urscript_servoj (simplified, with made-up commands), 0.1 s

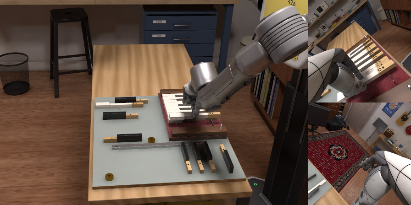R joints 77 74 -29 94 -102 101 -147, 595 -318 502, 0 0 -100, 100 0 0, 104, tips 9 -10 133, 25 112 135, 7 113 135, -11 113 131. L joints 94 46 -127 113 -17 11 82, 452 25 78, 1 -4 -100, 23 97 -4, 1, tips 16 -38 135, 17 -61 136, 7 -49 68, -11 -47 60. Torso joints 794. Camera 1038 1061 810, -33 -79 -51, -93 37 3
right: servoj([1.3524, 1.2978, -0.4993, 1.6460, -1.7720, 1.7605, -2.5628])
right: rq_move(0)
right: set_thumb([0.009, -0.010, 0.133])
right: set_index([0.025, 0.112, 0.135])
right: set_middle([0.007, 0.113, 0.135])
right: set_ring([-0.011, 0.113, 0.131])
left: servoj([1.6377, 0.8102, -2.2134, 1.9654, -0.2963, 0.1934, 1.4301])
left: rq_move(253)
left: set_thumb([0.016, -0.038, 0.135])
left: set_index([0.017, -0.061, 0.136])
left: set_middle([0.007, -0.049, 0.068])
left: set_ring([-0.011, -0.047, 0.060])
set_torso([0.794])

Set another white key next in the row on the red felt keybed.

left: servoj([1.6454, 0.8002, -2.2230, 1.9640, -0.2959, 0.1863, 1.4357])
left: rq_move(254)
left: set_thumb([0.017, -0.051, 0.130])
left: set_index([0.019, -0.048, 0.131])
left: set_middle([0.007, -0.048, 0.068])
left: set_ring([-0.011, -0.046, 0.060])
